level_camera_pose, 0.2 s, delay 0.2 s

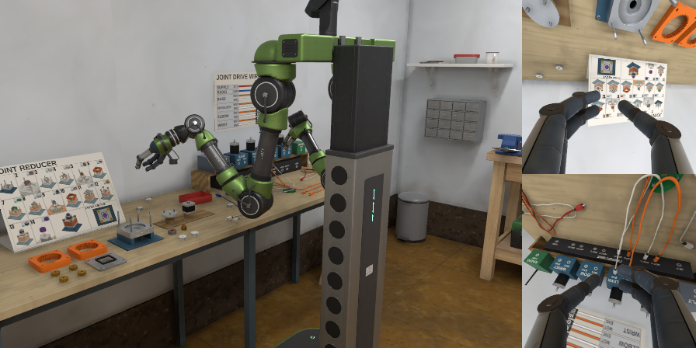R 138 404 2291, -32 74 59, -61 31 -73, 23, tips 0 -20 145, 12 20 146, -12 20 146. L -424 366 1639, -68 69 24, -49 -19 -85, 24, tips 0 21 145, 12 -20 147, -12 -20 146. Base. Camera 1443, 0 24 97, 100 0 0
R534601823468574559439531427023t500500500i500500500m500500500 L394592660432569524451481415024t500500500i500500500m500500500 B500500500

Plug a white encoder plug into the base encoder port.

R520607817466585541466530411023 L388588650422560517462476410025t500501500i500499500m500499500
